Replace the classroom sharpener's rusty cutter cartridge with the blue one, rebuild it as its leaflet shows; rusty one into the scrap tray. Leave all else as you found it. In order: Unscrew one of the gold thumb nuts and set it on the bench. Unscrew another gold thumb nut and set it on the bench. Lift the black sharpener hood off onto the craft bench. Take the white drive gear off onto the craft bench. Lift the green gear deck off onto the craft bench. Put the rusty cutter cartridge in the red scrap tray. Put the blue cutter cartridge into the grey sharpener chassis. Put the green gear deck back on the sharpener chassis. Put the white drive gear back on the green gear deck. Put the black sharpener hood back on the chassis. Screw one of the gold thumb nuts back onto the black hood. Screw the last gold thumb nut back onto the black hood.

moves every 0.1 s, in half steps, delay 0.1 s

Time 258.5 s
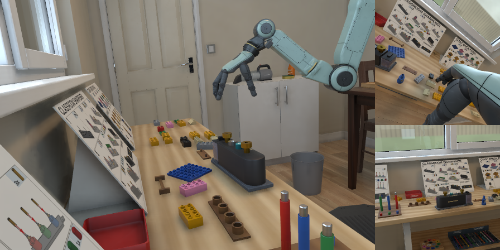C512 R543531530498600501400498495115t519487648i527625649m505626650r484626645e643523530

hold
R500496500
R500484500e500484500
R500468500e500466500
R500454500e497456500
R500450500e494456500
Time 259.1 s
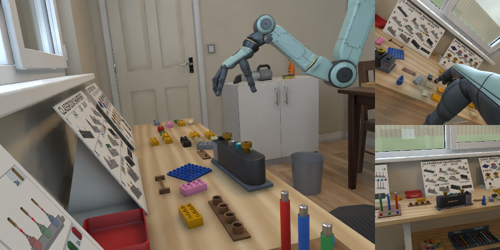C512 R543525530498600501400498495115t519487648i527625649m505626650r484626645e643520530

R500452500e496458501
R500458500e500460500
R500460500e500460500
R500460500e500460500
R500460500e500460500
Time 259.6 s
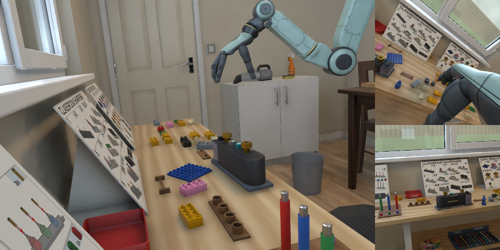C512 R543513530497600501400498495115t519487648i527625649m505626650r484626645e642508530

R500462500e503460500
R500470500e507462499
Re508476500
R501498499
hold
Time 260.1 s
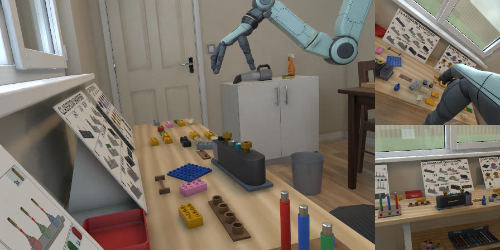C512 R544506530498600501400498495115t519487648i527625649m505626650r484626645e643498530

hold
hold
hold
B500500502
B500500506
B501500512
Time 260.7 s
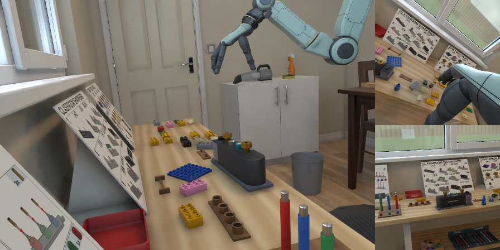C512 R544506529498600501400498495115t519487648i527625649m505626650r484626645e643498530

B501500518
B501500524
B501500528
B501500533
B502500538
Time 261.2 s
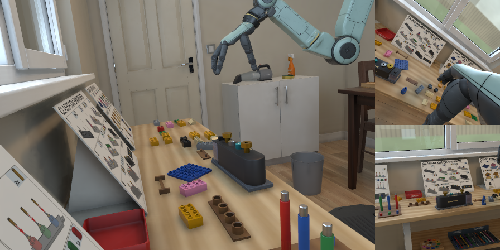C512 R543506518497600500401498488115t519487648i527625649m505626650r484626645e642498526

R500500497 B502500542
B502500546
B502500550
B503500554
B503500557
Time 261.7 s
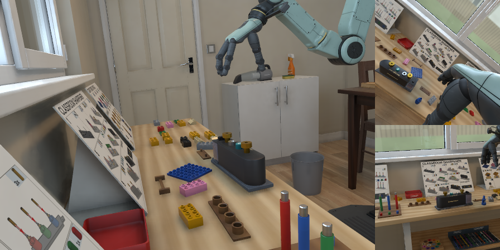C512 R546506493497600500404498471115t519487648i527625649m505626650r484626645e642498518

B502500560
B502500563
R501498499 B503500565
B504500567
B503500568
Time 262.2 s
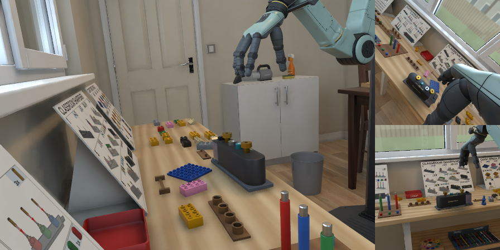C512 R557506460497600499413498450115t519487648i527625649m505626650r484626645e645498506

B503500569
B503500569
B503500570
B503500569
B503500568
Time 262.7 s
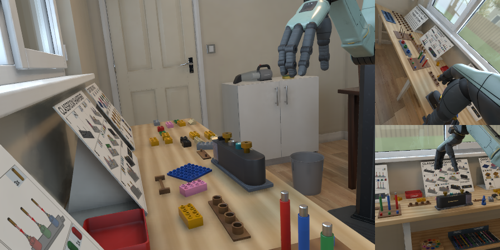C512 R578506426498600499430498429115t519487648i527625649m505626650r484626645e651498494

B503500568
B503500566
B503500563
B503500561
B503500559
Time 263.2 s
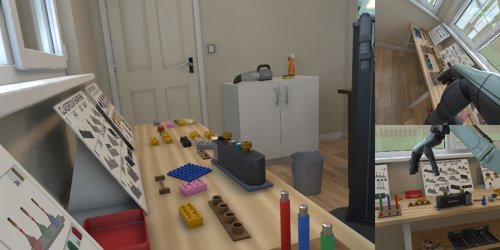C512 R606506400498600498450498413115t519487648i527625649m505626650r484626645e659498484

B503500556
B502500551
R499500501 B502500548
B502500544
B502500539
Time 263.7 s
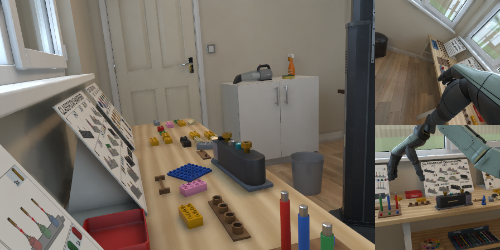C512 R633506385498600498469498405115t519487648i527625649m505626650r484626645e667498478

B502500534
B502500530
B501500525
B501500519
R499498501 B501500514
